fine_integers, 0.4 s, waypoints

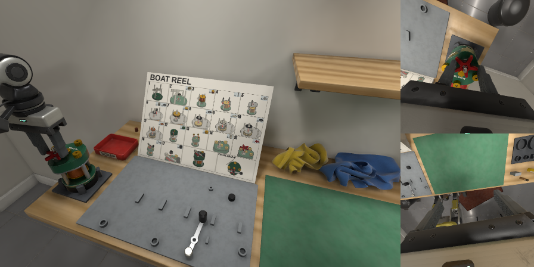R 370 -330 362, 0 0 -100, 0 -100 0, 110. L 415 479 150, 0 0 -100, -5 100 0, 46. Base. Head 13 36. Camera 126 20 481, 79 18 -58, 23 -97 0
37006,-33008,36234,-31414,3,8,11000,41530,47881,14951,767,-31395,22,4587,0,0,0,2286,6212

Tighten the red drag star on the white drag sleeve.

36994,-33006,36268,-31414,-2,1,11000,41433,47858,14951,762,-31397,20,6049,-11,7,2,2283,6208
